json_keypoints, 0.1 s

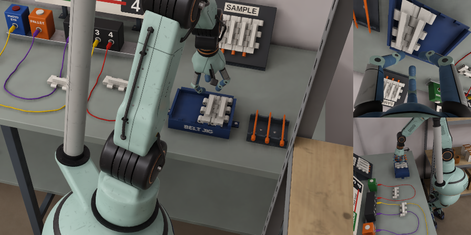R 333 227 120, 19 8 -98, -59 80 -5, 34, tips 0 -26 147, 21 13 146, -21 13 146. Base. Camera -343 -639 1054, 39 60 -70, 86 -51 4
{"arm": {"points": [309.9, 218.4, 237.9, 348.6, 205.5, 121.8, 316.6, 249.2, 119.0], "thumb": [0.0, -26.0, 146.8], "index": [21.1, 12.9, 145.9], "middle": [-21.1, 12.8, 146.1]}, "base": [0.0, 0.0, 0.000]}

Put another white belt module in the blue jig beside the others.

{"arm": {"points": [310.8, 243.3, 250.5, 344.0, 223.6, 133.6, 318.8, 272.4, 131.1], "thumb": [0.0, -26.0, 146.9], "index": [22.0, 13.2, 146.2], "middle": [-21.9, 13.1, 146.3]}, "base": [-0.3, 0.0, 0.000]}
